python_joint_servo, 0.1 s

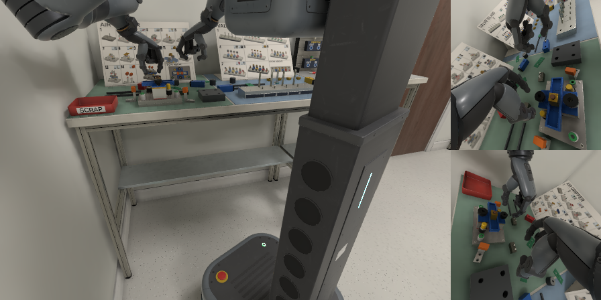R joints 99 59 -104 111 -116 39 -118, 511 -29 987, 1 1 -100, 89 46 1, 21, tips 17 21 108, 26 72 109, 6 44 75, -13 40 67. L joints 41 50 -41 101 81 -65 -28, 579 111 957, 0 0 -100, -30 95 0, 21, tips 17 -20 123, 26 -73 124, 6 -44 74, -13 -40 66. Torso joints 711. Base. Camera -278 454 1104, 68 -55 -48, -63 -78 1
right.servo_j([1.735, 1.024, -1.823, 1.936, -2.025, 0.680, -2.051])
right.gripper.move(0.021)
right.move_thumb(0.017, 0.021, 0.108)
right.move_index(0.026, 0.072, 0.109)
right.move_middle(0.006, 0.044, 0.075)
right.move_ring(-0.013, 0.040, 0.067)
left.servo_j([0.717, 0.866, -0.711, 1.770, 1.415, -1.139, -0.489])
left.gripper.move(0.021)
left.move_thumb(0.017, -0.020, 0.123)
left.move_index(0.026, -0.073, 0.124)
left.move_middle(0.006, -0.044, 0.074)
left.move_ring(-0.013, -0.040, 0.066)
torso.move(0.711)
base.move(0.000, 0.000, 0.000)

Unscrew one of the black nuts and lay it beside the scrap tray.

right.servo_j([1.735, 1.024, -1.823, 1.936, -2.025, 0.679, -2.052])
right.gripper.move(0.020)
left.servo_j([0.764, 0.849, -0.698, 1.697, 1.623, -1.304, -0.853])
left.gripper.move(0.017)
left.move_thumb(0.017, -0.024, 0.123)
left.move_index(0.025, -0.066, 0.123)
left.move_ring(-0.013, -0.040, 0.067)
